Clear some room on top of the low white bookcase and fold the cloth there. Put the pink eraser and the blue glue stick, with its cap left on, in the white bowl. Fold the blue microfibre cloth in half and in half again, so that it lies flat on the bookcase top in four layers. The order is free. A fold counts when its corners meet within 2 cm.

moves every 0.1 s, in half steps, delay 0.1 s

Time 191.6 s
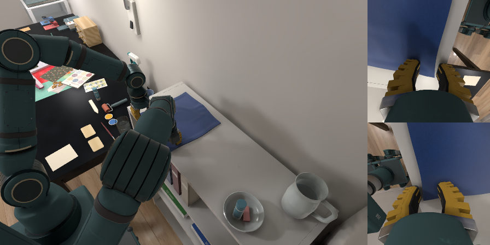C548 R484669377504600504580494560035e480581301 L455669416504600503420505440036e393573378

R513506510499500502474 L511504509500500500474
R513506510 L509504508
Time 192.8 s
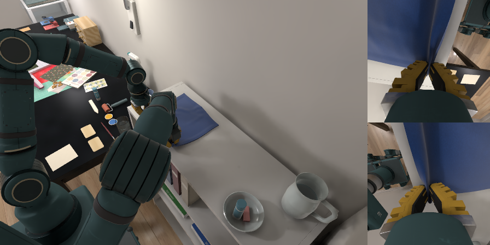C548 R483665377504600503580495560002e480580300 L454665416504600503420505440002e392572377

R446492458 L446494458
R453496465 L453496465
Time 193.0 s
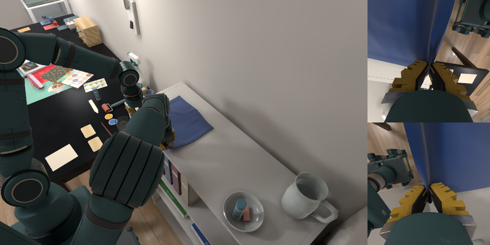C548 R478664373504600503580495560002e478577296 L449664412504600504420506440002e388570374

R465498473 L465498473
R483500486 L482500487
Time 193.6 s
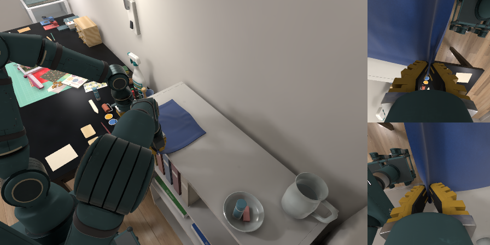C548 R472663368504600503580495560002e475574292 L443663407504600503420505440002e381567369

R509482508 L512482507
R522464517501500498500 L523464515
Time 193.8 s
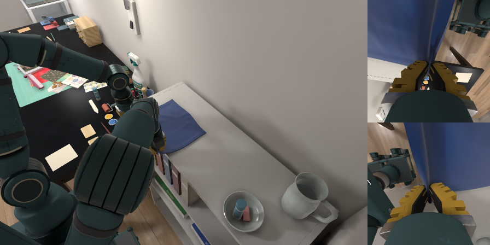C548 R472663368504600503580495560002e475574292 L443663407504600503420505440002e381567369

R538448526 L536448525501500498500
R549440532502500497500 L546440533502500497500
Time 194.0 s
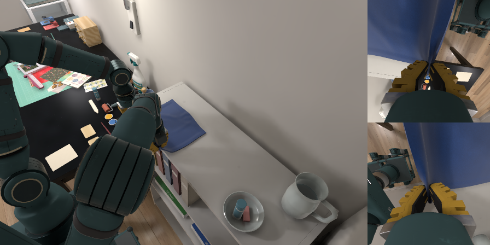C548 R475658370505600504580494560002e475574292 L446659409504600503420506440002e382567369

R558444539503502495500 L556442539504502493500
R561456543506502494500 L562456541504502493500
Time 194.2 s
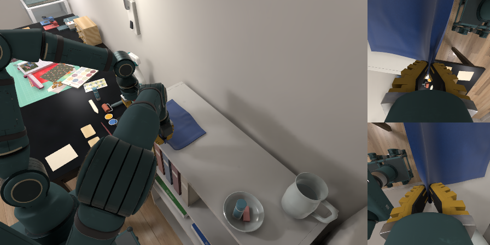C548 R480652373506600504580493560002e476574292 L451652413506600504420507441002e383567370

R568480547507502492500 L568480547507500492500
R569506548507500492500 L569506548507500492500
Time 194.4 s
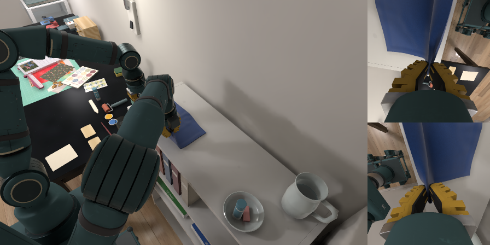C548 R487648378508599506580490559002e477575294 L457648417509599506420510441002e386568371

R566532546504500493500 L564532545506500494500
R557548541504500493500 L555548540504500493500
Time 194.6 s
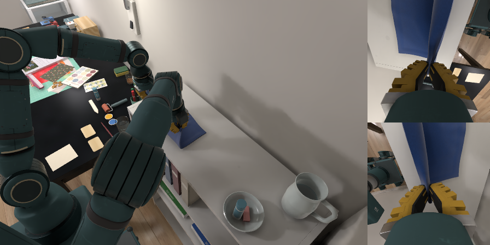C548 R494649383511599508580487559002e479578297 L465649422511599508420514442002e391570374

R544556532 L544556532503500495500
R536558525502500497500 L535556524
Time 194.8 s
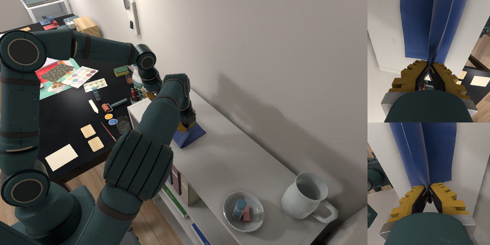C548 R498653386512599509580485558002e481582301 L469653425512599509420515442002e397574378

R529552518 L526552519
R521540512503500499500 L517542514503500499500
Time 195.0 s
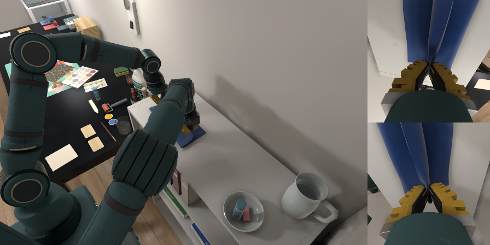C548 R503661389513599509580484558002e483586305 L473660428513599509420516442002e401577381

R510522506 L509522505
R502508501501500498500 L503506499501500498500
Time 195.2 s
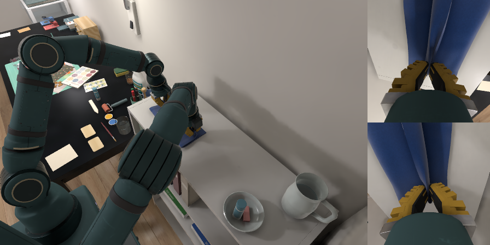C548 R505664391513599510580483558002e484588307 L475664430513599510420517442002e404579383

L500500500
hold
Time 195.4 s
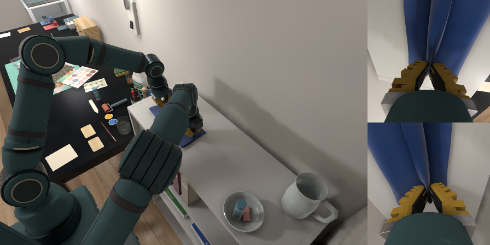C548 R505665391514599510580483558002e484589307 L475664429514599510420517442002e404580384

hold
hold
